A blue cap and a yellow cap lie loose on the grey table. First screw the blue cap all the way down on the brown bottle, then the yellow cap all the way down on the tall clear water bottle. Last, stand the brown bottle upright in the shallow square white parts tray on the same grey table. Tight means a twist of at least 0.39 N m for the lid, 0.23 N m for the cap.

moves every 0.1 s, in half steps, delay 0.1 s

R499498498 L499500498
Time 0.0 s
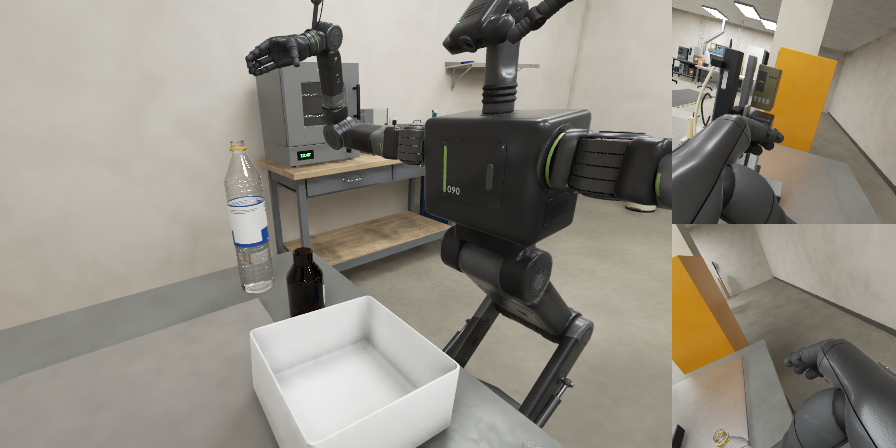C520 R464470472485552416401489510096t515488623i521606624m504606625r487607622l472604602e504520543 L548475345414545524544539581096t515512623i521394624m504394625r487393622l472396602e629518304

hold
Ri501500500r500489501l500498501
Ri502500500m501500500r500458494l502476507
R500500498m502500500r502436467l506446496
Rr503448447l507438468
Ri501500500r502475456l504461454
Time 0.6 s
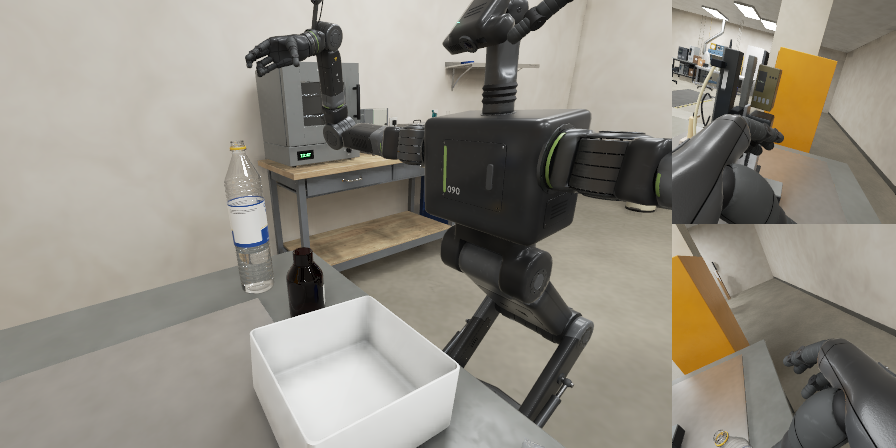C520 R464470472485552416401489510096t515488623i523605624m505606625r488564614l474578609e504520543 L548475345414545524544539581096t515512623i521394624m504394625r487393622l472396602e629518304

Rl502488462
hold
Ri500498501r500501495l501501494
R506510485504500499500t500506501i500491501m500494500l500500498 L487506485502498499500
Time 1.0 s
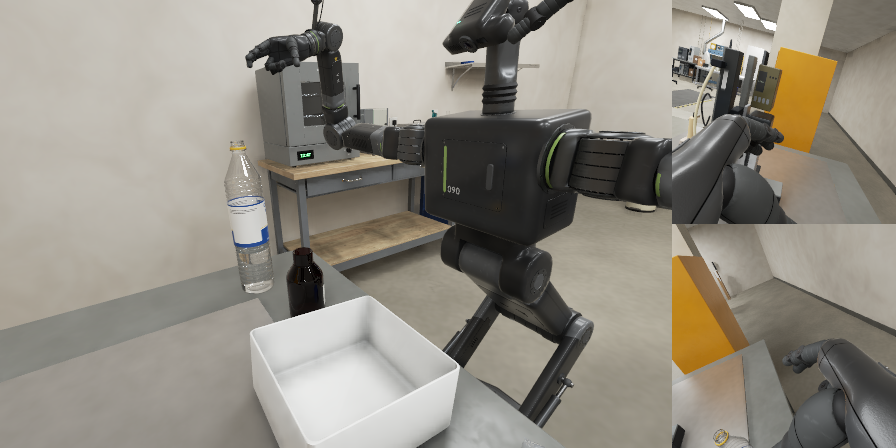C520 R464470472485552416401489510096t515488623i524605624m506606625r490539571l479539562e504520543 L548475345414545524544539581096t515512623i521394624m504394625r487393622l472396602e629518304

R517528463509500498500t500511501i500486501m500488500 L467516464505498497500
R527548436515500497500t500511501m500488500 L442528441509496496500
R535560422519500496500t500506500i500497499m500495500 L422536429511494496500
R539566412522500495500t500503500i500501500 L408538425511494496500
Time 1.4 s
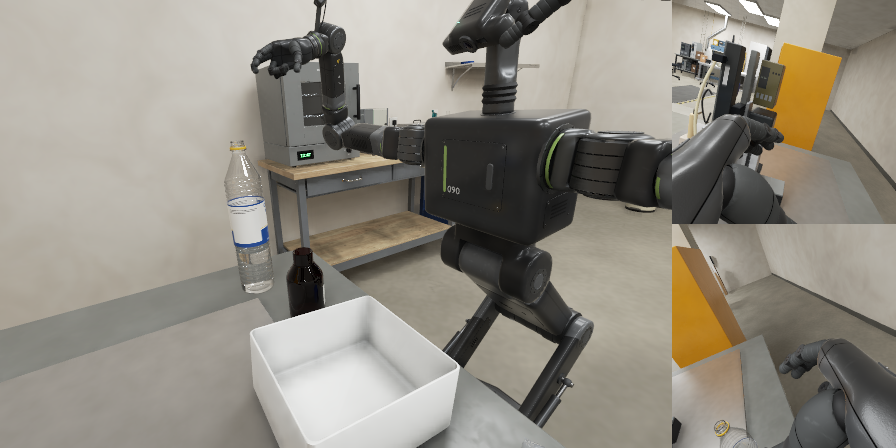C520 R468477464486557419401489510080t515499624i524592626m506595625r490540566l478539560e502519541 L541478338415546525543535583096t515512623i521394624m504394625r487393622l472396602e628522303

R539566412522502495500t500512501i500494500m500494500r500500498l501500499 L404536428511494496500
R539566412522500495500t500503500i500499500m500497500r500500499l501500500 L402540434512492494500
R538566414523500497500t500508500i500496500m500496500l500500499 L405550441512492494500
R540566415521500497500t500496500i500503500m501500500r500500501l500500501e454474434 L412564453513492495500e460528497
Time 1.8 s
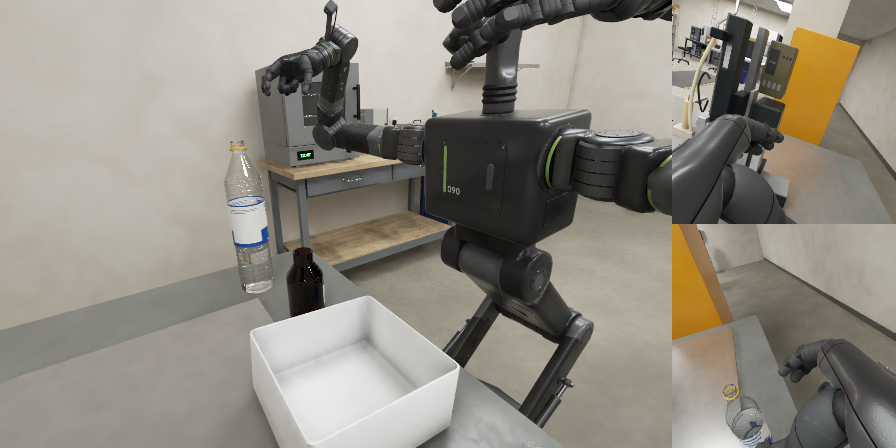C520 R476490448488569428401491509070t515506625i524589625m506591625r490540565l479539559e492517530 L522486324415547525541528587096t515512623i521394624m504394625r487393622l472396602e618527302

R542566415521500497500e465458440 L420580465513492495500e465530500
R542566415522500495500i500502500e474446443 L432592482513492495500e473536502
R542568415524500495500e476438435 L440602494513492495500e477542503
R542568415522500495500e482430428 L450608503513492495500
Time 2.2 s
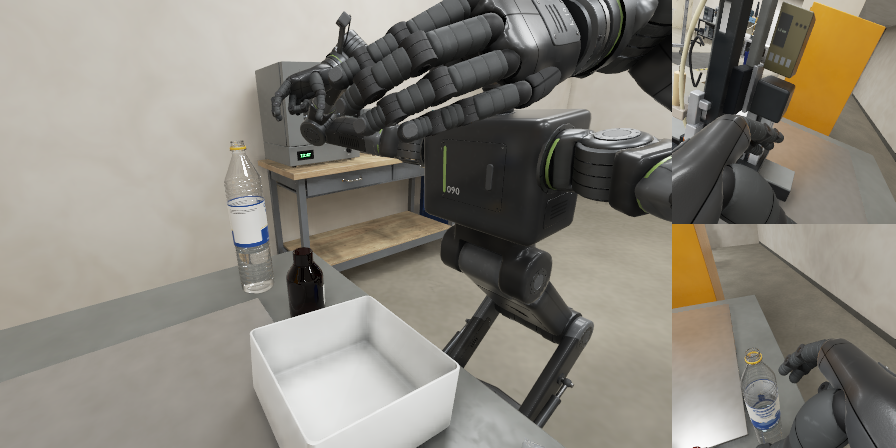C520 R482502434489578438401492508074t515503625i524591625m507591625r490540566l479539560e487511521 L508500318416548525538519590096t515512623i521394624m504394625r487393622l472396602e614531302

R542566415521500497500e486426419 L455612510513492495500
R540566415521500497500e492422410 L463612516513492495500
R540566415522500495500e495428398 L466614521512492494500
R540566415522502495500e501430391 L472608522512492494500
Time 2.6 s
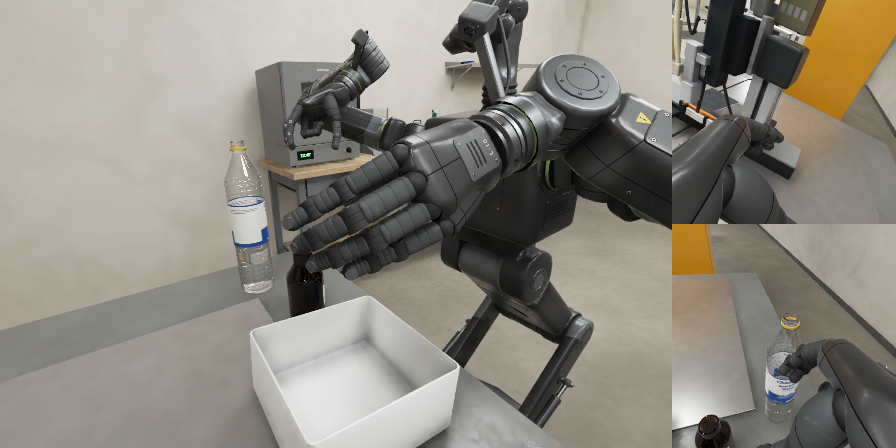C520 R491518415491587452400494507074t515502625i524591625m507591625r490540566l479539560e483493501 L499524320417549525533508594096t515512623i521394624m504394625r487393622l472396602e610542304

R540568415522502495500e502448375 L476602523509494496500
R540568415521500497500e511456371 L483584521509496498500
R540568415521500497500e516468370 L489568520507496497500
R538566416521500497500e520482371 L494544515
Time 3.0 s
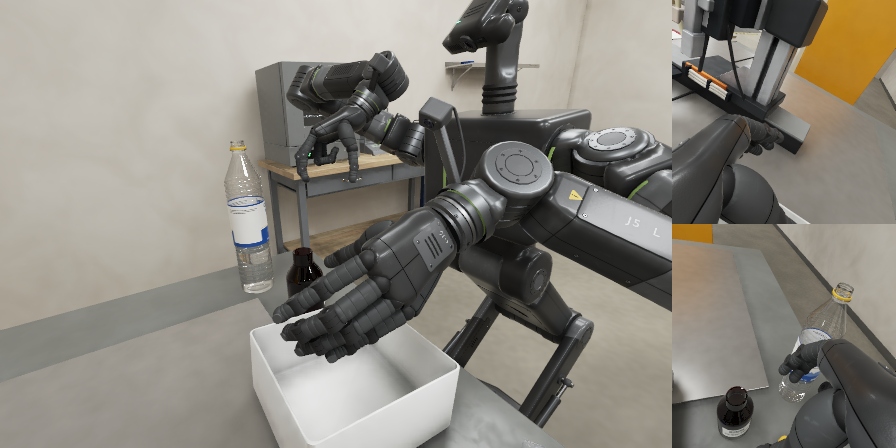C520 R498530401493593464400496507074t515502625i524591625m507591625r490540566l479539560e484486482 L494541324417550525530502595096t515512623i521394624m504394625r487393622l472396602e608549305

R538568416519500496500e520502371 L498518510
R533572419519500496500
R531576419521500497500
R523580429521500497500
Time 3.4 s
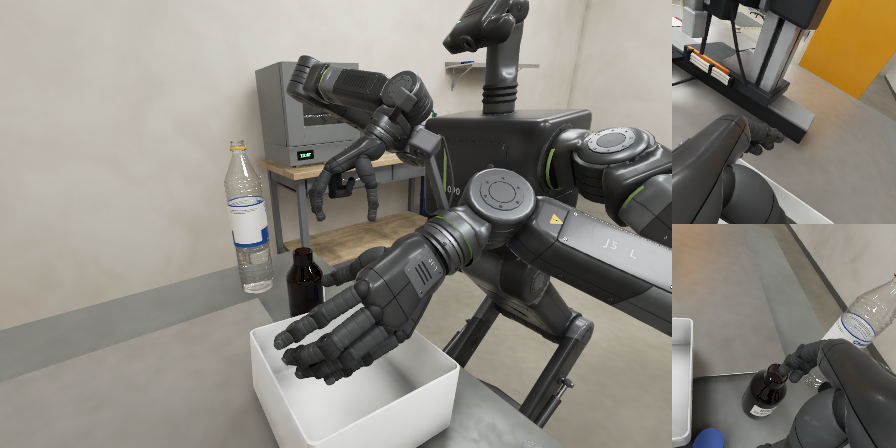C520 R505546383496598479400497507074t515502625i524591625m507591625r490540566l479539560e489487451 L493547325417550525529500596096t515512623i521394624m504394625r487393622l472396602e607552306

R513590445520502494500
R503592468517502496500
R500588484517500496500
R502576492515500497500
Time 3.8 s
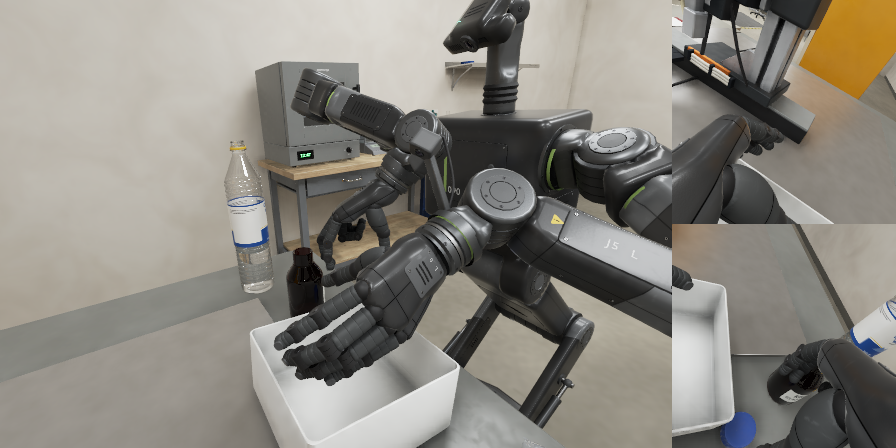C520 R508563373499600493400499508074t515502625i524591625m507591625r490540566l479539560e492496437 L493547325417550525529500596096t515512623i521394624m504394625r487393622l472396602e607552306

R501562496511500498500e496556472
R502540500506500499500e493550486
Re493532494
hold
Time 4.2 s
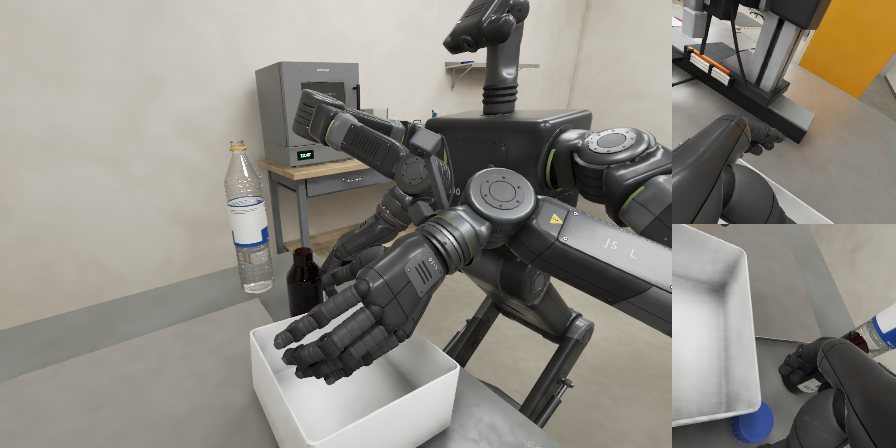C520 R508574372500600500400500508074t515502625i524591625m507591625r490540566l479539560e492504433 L494547325417550525529500596096t515512623i521394624m504394625r487393622l472396602e607552306

hold
hold
R500498502
hold
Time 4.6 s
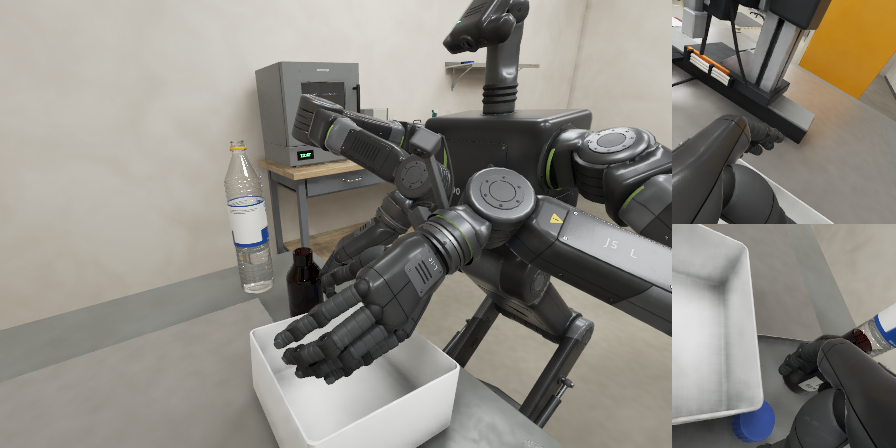C520 R508574372500600500400500508074t515502625i524591625m507591625r490540566l479539560e491505433 L494547325417550525529500596096t515512623i521394624m504394625r487393622l472396602e607552306

hold
R499496504 L501496504
hold
hold
